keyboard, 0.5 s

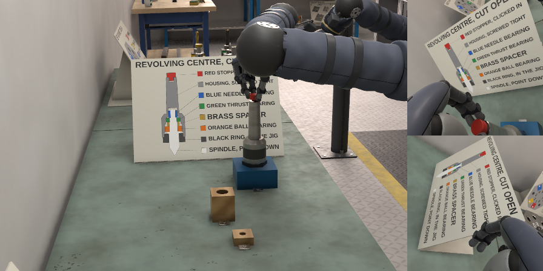R 278 391 1725, 0 100 0, -92 0 38, 47, tips 15 16 124, 24 78 126, 6 78 125, -10 40 66, -21 39 59. L 114 380 1497, -4 100 2, 55 3 -84, 14, tips 15 -31 124, 24 -59 125, 6 -60 124, -10 -43 56, -22 -42 51. Base. Camera 609, -1 31 95, 100 3 0

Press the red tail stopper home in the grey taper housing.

R> x1 L> f16 w1 x14
